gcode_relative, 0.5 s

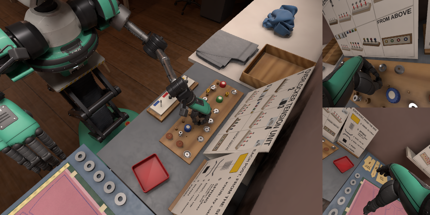R 452 -281 1122, 0 0 -100, 100 0 0, 96, tips 15 -12 123, 21 106 124, 4 106 125, -13 107 122, -28 104 102. L 641 175 831, 7 -8 -99, -77 -64 -1, 4, tips 15 -32 124, 16 -59 126, 7 -44 67, -10 -41 59, -21 -40 54. Base. Camera 793 -237 1525, -39 43 -81, 76 65 -3

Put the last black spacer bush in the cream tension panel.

T2 G91 G1 X-49.7 Y-11.1 Z53.3 A-0.1 B0.2 C-13.9 S0.0
T2 M100 (thumb) 0.7 -1.0 -0.8
T2 M100 (index) 0.4 2.3 -0.6
T2 M100 (middle) 0.0 -1.1 1.2
T2 M100 (ring) -0.9 0.2 1.1
T2 M100 (little) -0.5 0.2 1.3
